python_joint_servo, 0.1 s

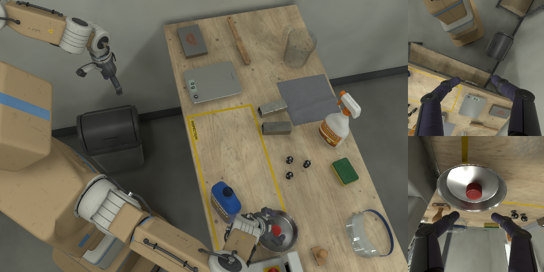R joints 12 100 -58 109 -15 -32 40, 316 -645 93, 49 -38 -79, 61 79 0, 60, tips 0 -40 146, 0 37 146. L joints 136 -6 -122 89 -52 46 78, 370 46 308, 0 0 -100, 34 94 0, 59, tips 0 38 146, 0 -37 147. Torso joints 647. Camera -62 -567 1374, 37 22 -90, 54 -84 2
right.servo_j([0.206, 1.740, -1.011, 1.898, -0.259, -0.553, 0.691])
right.gripper.move(0.060)
right.move_thumb(0.000, -0.040, 0.146)
right.move_index(0.000, 0.037, 0.146)
left.servo_j([2.380, -0.104, -2.135, 1.560, -0.903, 0.803, 1.365])
left.gripper.move(0.059)
left.move_thumb(0.000, 0.038, 0.146)
left.move_index(0.000, -0.037, 0.147)
torso.move(0.647)

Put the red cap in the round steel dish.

right.servo_j([0.253, 1.878, -0.961, 2.018, -0.380, -0.519, 0.799])
right.gripper.move(0.052)
right.move_thumb(0.000, -0.036, 0.146)
right.move_index(0.000, 0.034, 0.146)
left.servo_j([2.379, -0.105, -2.135, 1.559, -0.903, 0.803, 1.365])
left.gripper.move(0.058)
